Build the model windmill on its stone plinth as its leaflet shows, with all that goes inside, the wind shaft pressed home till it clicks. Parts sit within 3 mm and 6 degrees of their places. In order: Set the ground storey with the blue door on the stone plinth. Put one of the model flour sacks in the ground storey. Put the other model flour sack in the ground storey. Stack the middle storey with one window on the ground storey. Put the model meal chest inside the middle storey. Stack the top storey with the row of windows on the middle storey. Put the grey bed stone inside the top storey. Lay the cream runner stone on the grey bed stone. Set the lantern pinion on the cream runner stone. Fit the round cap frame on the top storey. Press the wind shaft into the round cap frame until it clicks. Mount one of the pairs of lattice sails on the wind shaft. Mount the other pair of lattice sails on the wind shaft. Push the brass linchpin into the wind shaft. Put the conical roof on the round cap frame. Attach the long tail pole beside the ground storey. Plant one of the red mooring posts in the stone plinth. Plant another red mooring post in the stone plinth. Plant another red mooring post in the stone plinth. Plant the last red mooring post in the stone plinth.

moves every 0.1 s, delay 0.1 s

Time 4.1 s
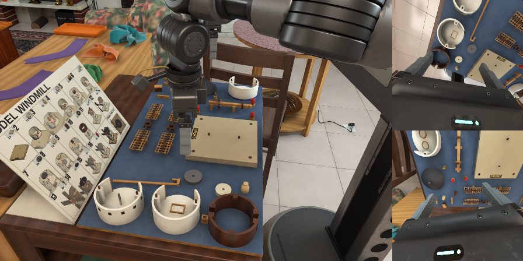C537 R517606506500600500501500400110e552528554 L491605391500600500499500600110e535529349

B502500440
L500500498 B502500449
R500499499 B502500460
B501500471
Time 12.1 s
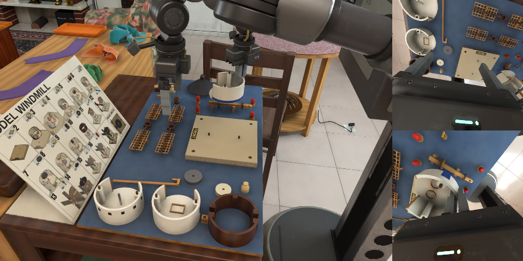C537 R538631489500600499581500559006e552534542 L485605418500600500517500599110e520529370

R482502475500461501500
R481504475499461501500e490499472
R481507474499460501500e490500470
R481509474499460501500e490503468
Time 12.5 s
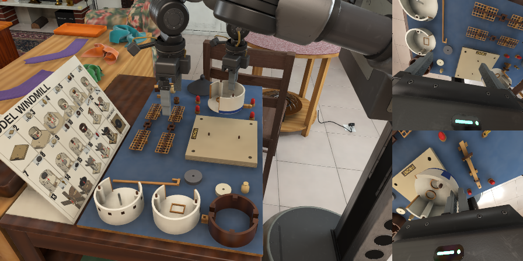C537 R531631479501600500538500593006e547534531 L485605418500600500517500599110e520529370

R481511474499461501500e491505469
R480512473499461501500
R480513473500463500500
R481514474500466501500
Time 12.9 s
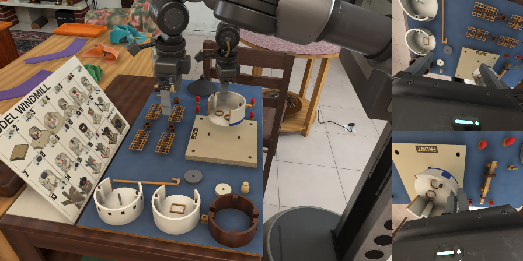C537 R523636469501600499484501599006e543535519 L485605418500600500517500599110e520529370

R484515478499472501500
R488517484499479501500
R493515491500487500500
R498512496500494500500
